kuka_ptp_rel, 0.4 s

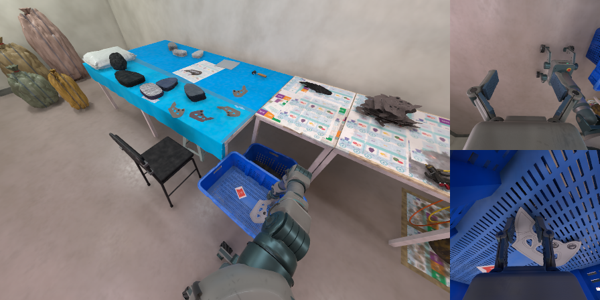R joints 29 70 -104 64 131 -11 91, 145 -612 421, 0 0 -100, -80 60 0, 39. L joints 92 73 -61 100 93 -114 27, 445 447 1000, 0 0 -100, 0 -100 0, 96. Torso joints 258. Base. Head -48 50. Camera 113 -56 1557, 43 -48 -77, -74 -67 0

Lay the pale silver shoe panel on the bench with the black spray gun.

R: PTP_REL {A1 25.06, A2 14.04, A3 -20.74, A4 19.21, A5 -30.16, A6 -1.23, A7 28.51}
R: GRIP(29.3)
L: PTP_REL {A1 -0.05, A2 0.16, A3 0.02, A4 0.10, A5 0.05, A6 0.07, A7 -0.05}
